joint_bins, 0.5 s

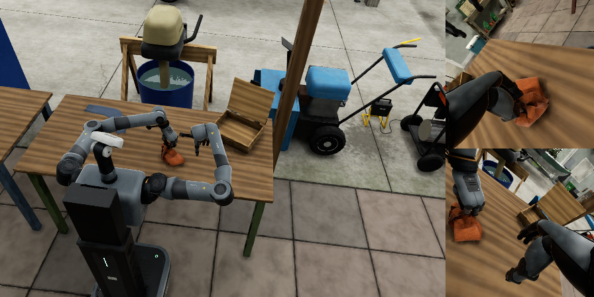R joints 117 122 -102 122 -87 71 -150, 440 -335 222, -9 1 -100, 99 -11 -9, 73, tips 16 2 124, 28 91 125, 6 91 125, -17 91 121. L joints 87 22 -69 74 106 -75 -46, 547 -127 90, 8 18 -98, 38 90 20, 0, tips 17 -44 120, 25 -59 125, 6 -57 124, -13 -51 121. Torso joints 547. Base. Camera -786 -513 1524, 69 3 -72, 12 -99 7

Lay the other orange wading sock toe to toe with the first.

128 129 128 128 128 128 127 194 128 128 128 128 128 128 128 128 128 128 128 128 132 120 128 125 127 124 130 0 128 128 128 128 128 128 128 128 128 128 128 128 128 128 128 128
